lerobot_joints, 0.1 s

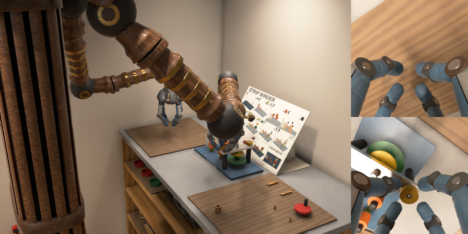R joints 25 43 -82 90 43 -95 -108, 620 6 125, 0 0 -100, -98 22 0, 42, tips 0 -31 179, 31 0 178, 0 31 178, -31 0 179. L joints 85 29 -89 105 30 -104 26, 551 392 108, 0 0 -100, -97 -25 0, 33, tips 0 26 178, 27 0 179, 0 -26 178, -27 0 179. Torso joints 604. Base. Camera -222 -1219 826, 41 83 -36, 89 -45 -1
{"right_j1.pos": 25.1, "right_j2.pos": 43.2, "right_j3.pos": -82.0, "right_j4.pos": 90.2, "right_j5.pos": 42.6, "right_j6.pos": -95.5, "right_j7.pos": -108.3, "right_grip.pos": 22, "right_thumb_x.pos": 0.0, "right_thumb_y.pos": -31.1, "right_thumb_z.pos": 178.7, "right_index_x.pos": 30.9, "right_index_y.pos": 0.0, "right_index_z.pos": 178.4, "right_middle_x.pos": -0.1, "right_middle_y.pos": 30.7, "right_middle_z.pos": 178.4, "right_ring_x.pos": -31.2, "right_ring_y.pos": -0.4, "right_ring_z.pos": 179.2, "left_j1.pos": 84.8, "left_j2.pos": 28.8, "left_j3.pos": -88.7, "left_j4.pos": 105.0, "left_j5.pos": 29.7, "left_j6.pos": -103.5, "left_j7.pos": 26.0, "left_grip.pos": 17, "left_thumb_x.pos": 0.0, "left_thumb_y.pos": 26.4, "left_thumb_z.pos": 178.4, "left_index_x.pos": 26.9, "left_index_y.pos": 0.1, "left_index_z.pos": 179.1, "left_middle_x.pos": 0.3, "left_middle_y.pos": -26.4, "left_middle_z.pos": 178.5, "left_ring_x.pos": -26.8, "left_ring_y.pos": -0.2, "left_ring_z.pos": 178.7, "t1.pos": 603.9, "forward.pos": 0.0, "left.pos": 0.0, "turn_left.pos": 0.0}

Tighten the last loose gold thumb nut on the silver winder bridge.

{"right_j1.pos": 25.5, "right_j2.pos": 47.6, "right_j3.pos": -87.0, "right_j4.pos": 89.8, "right_j5.pos": 47.4, "right_j6.pos": -92.2, "right_j7.pos": -131.9, "right_grip.pos": 22, "right_thumb_x.pos": 0.0, "right_thumb_y.pos": -30.9, "right_thumb_z.pos": 178.7, "right_index_x.pos": 30.4, "right_index_y.pos": 0.0, "right_index_z.pos": 178.3, "right_middle_x.pos": -0.1, "right_middle_y.pos": 30.0, "right_middle_z.pos": 177.8, "right_ring_x.pos": -31.0, "right_ring_y.pos": -0.4, "right_ring_z.pos": 179.2, "left_j1.pos": 84.8, "left_j2.pos": 28.8, "left_j3.pos": -88.7, "left_j4.pos": 105.0, "left_j5.pos": 29.7, "left_j6.pos": -103.6, "left_j7.pos": 26.0, "left_grip.pos": 17, "left_thumb_x.pos": 0.0, "left_thumb_y.pos": 26.3, "left_thumb_z.pos": 178.4, "left_index_x.pos": 27.3, "left_index_y.pos": 0.1, "left_index_z.pos": 179.6, "left_middle_x.pos": 0.4, "left_middle_y.pos": -26.3, "left_middle_z.pos": 178.4, "left_ring_x.pos": -26.2, "left_ring_y.pos": -0.1, "left_ring_z.pos": 178.6, "t1.pos": 603.8, "forward.pos": 0.1, "left.pos": 0.1, "turn_left.pos": 0.0}
